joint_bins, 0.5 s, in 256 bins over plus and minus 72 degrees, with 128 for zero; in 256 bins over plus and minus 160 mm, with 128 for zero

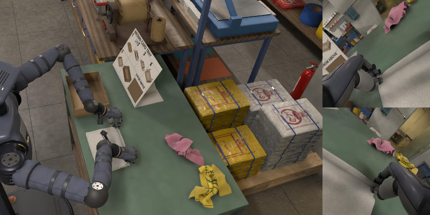R joints 87 39 -109 110 31 -65 92, 574 -127 866, 15 0 -99, 99 0 15, 0, tips 16 35 124, 18 49 125, 6 47 124, -10 43 56, -22 42 51. L joints 99 32 -124 109 34 -59 104, 576 112 868, 16 -1 -99, -99 1 -16, 0, tips 20 -38 124, 27 -51 126, 6 -43 124, -10 -43 56, -22 -42 51. Torso joints 664. Base. Camera 226 -1037 2270, 33 62 -72, 93 -36 11

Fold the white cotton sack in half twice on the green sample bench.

126 127 128 124 123 131 129 0 128 128 128 128 128 128 128 128 128 128 128 128 128 128 128 126 126 127 124 123 130 131 0 128 128 128 128 128 128 128 128 128 128 128 128 128 128 128 129 128 128 128
